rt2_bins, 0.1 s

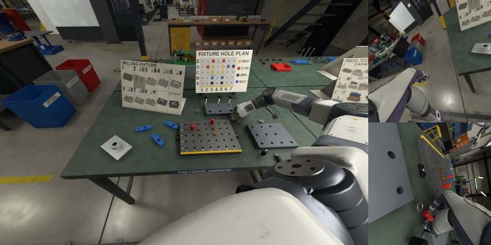R 462 -575 875, 50 2 -87, -5 100 0, 7, tips 15 31 124, 16 61 125, 6 44 69, -10 40 61, -21 40 55. L 412 464 1136, 0 0 -100, -100 0 0, 96, tips 15 12 123, 21 -106 124, 4 -106 125, -13 -107 122, -28 -104 102. Base. Head -28 47. Camera 121 -37 1416, 61 -32 -73, -47 -88 0

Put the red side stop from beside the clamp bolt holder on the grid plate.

0 127 128 130 128 128 128 255 128 128 128 128 128 128 128 128 128 128 128 128 128 128 128 128 128 128 128 128 128 0 128 128 128 128 128 128 128 128 128 128 128 128 128 128 128 128 128 128 128 128
